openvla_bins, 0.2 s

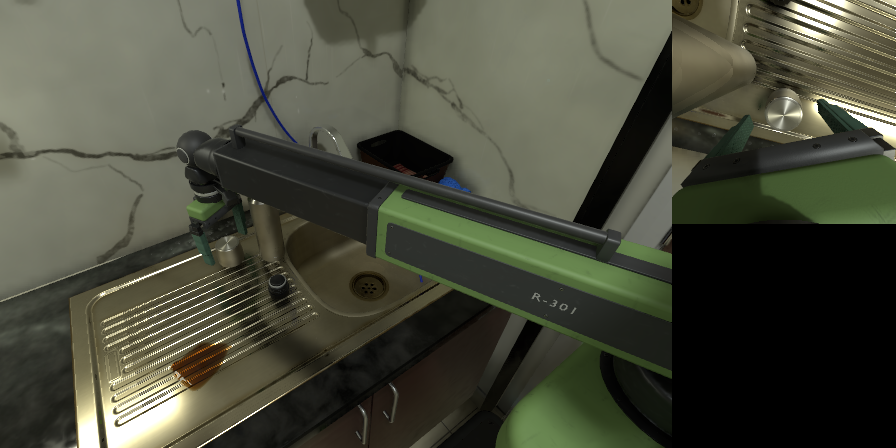R -269 49 856, 3 77 63, -46 57 -68, 110. Camera 1479, -3 -77 -63

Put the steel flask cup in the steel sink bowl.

128 131 130 128 128 128 255
